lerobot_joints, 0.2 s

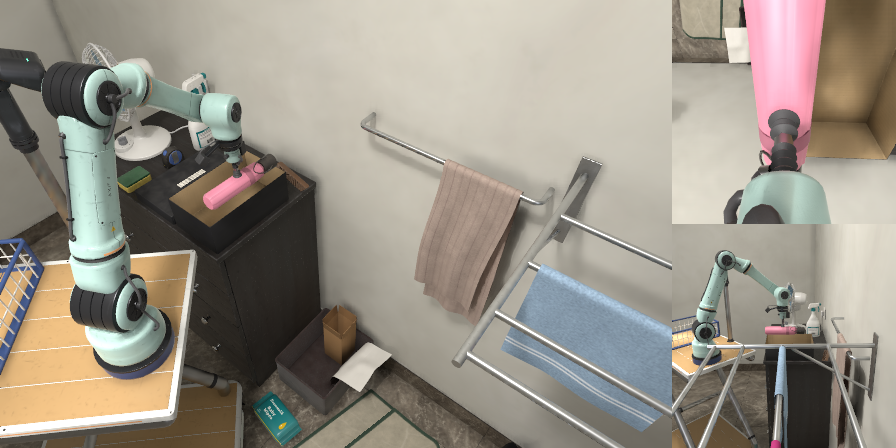R joints -72 18 -4 113 -2 50 10, 503 342 237, 3 -3 -100, -85 52 -5, 0. Camera 673 -676 1068, 7 69 -72, 99 -10 -1
{"j1.pos": -71.8, "j2.pos": 17.5, "j3.pos": -4.2, "j4.pos": 113.3, "j5.pos": -1.6, "j6.pos": 50.2, "j7.pos": 10.4, "grip.pos": 0}

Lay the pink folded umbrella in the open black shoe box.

{"j1.pos": -73.2, "j2.pos": 22.4, "j3.pos": -1.9, "j4.pos": 109.4, "j5.pos": 0.1, "j6.pos": 48.7, "j7.pos": 12.7, "grip.pos": 0}
